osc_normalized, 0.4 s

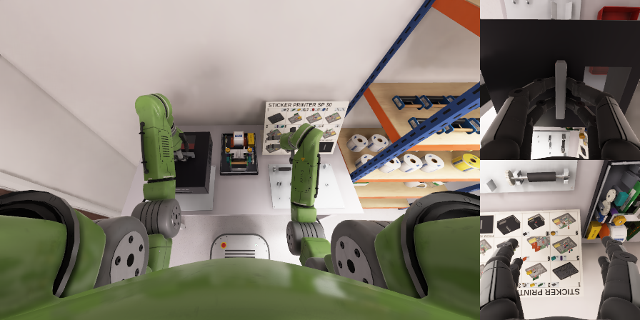R 540 -205 208, 55 0 -84, -1 100 0, 126, tips 18 -74 147, 18 74 147, -18 74 147, -18 -74 147. L 458 249 235, 1 0 -100, 100 0 1, 9, tips 18 13 146, 18 -12 146, -18 -11 146, -18 14 146. Base. Head 0 60. Camera 97 1 815, 50 0 -87, 0 -100 0

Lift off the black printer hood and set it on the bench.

[0.010, 0.000, -0.005, 0.000, 0.000, 0.000, -1.00, 0.000, 0.000, 0.000, 0.000, 0.000, 0.000, 0.000, 0.000, 0.000, 0.000, 0.000, 0.000, -0.177, 0.033, -0.179, 0.000, 0.000, 0.000, 1.00, 0.000, 0.000, 0.000, 0.000, 0.000, 0.000, 0.000, 0.000, 0.000, 0.000, 0.000, 0.000, 0.000, 0.000, 0.000, 0.000, 0.000]
